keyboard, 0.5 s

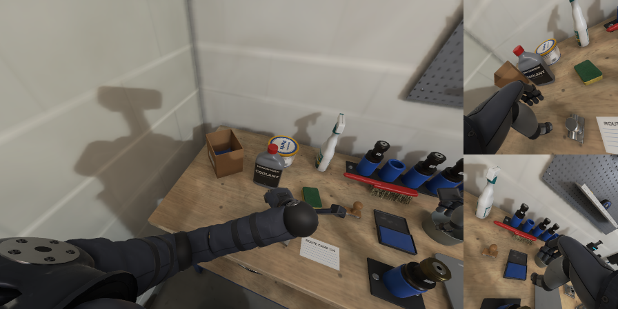R 523 432 217, 11 99 13, 64 -17 75, 35, tips 15 22 124, 21 72 125, 4 72 125, -13 73 122, -27 74 109. L 162 553 305, 6 100 8, 6 8 -100, 51, tips 15 -14 125, 21 -80 126, 4 -80 125, -12 -81 122, -28 -80 110. Camera 694, 0 70 72, 100 0 0

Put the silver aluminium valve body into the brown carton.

L> d23 f25 s20 k3 q5 j2 z9 middle 0 -2 0 ring 0 -1 0 little 0 -4 0
